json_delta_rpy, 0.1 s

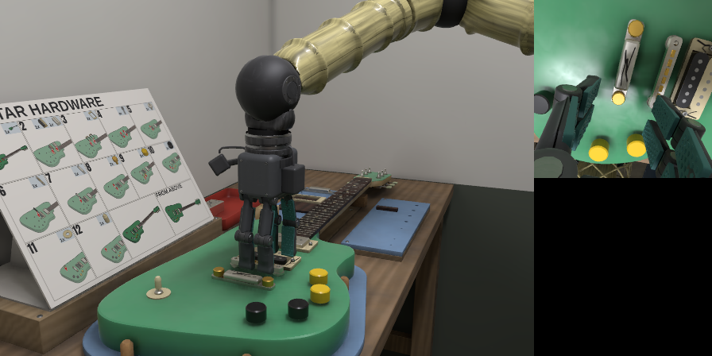R 696 -88 99, 0 0 -100, -16 -99 0, 59. Base. Camera 469 568 379, 32 -92 -24, -94 -33 0

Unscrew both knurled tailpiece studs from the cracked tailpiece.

{"arm": {"position": {"x": 4.9, "y": 1.0, "z": 0.6}, "rotation": {"roll": 0.1, "pitch": 0.1, "yaw": -11.1}, "grip": 0.58}}
